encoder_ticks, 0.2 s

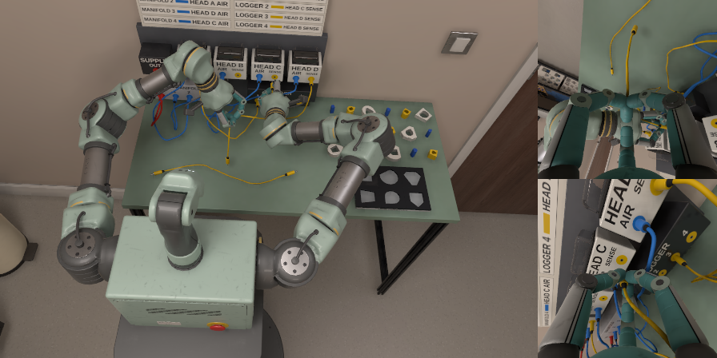R joints 105 35 -124 113 31 -80 -38, 680 -175 1048, 96 2 -27, -27 9 -96, 4, tips 0 -11 146, 4 2 145, -12 8 146. L joints 88 12 -63 86 -124 114 96, 514 -59 1087, 0 -42 -91, 51 78 -36, 0, tips 0 7 134, 7 -5 134, -7 -5 134. Torso joints 352. Base. Camera -284 -134 2035, 53 -3 -85, 2 -100 5
3243,2449,641,3331,2403,1140,1614,4,0,-11,146,4,2,145,-12,8,146,3055,2189,1336,3026,634,3344,3141,0,0,7,134,7,-5,134,-7,-5,134,352,0,0,2048

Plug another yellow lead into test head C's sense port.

3241,2447,639,3326,2394,1142,1614,0,0,-2,141,-6,-4,138,0,0,139,3054,2189,1337,3029,633,3345,3146,0,0,2,130,1,-1,129,-1,0,129,352,0,0,2048
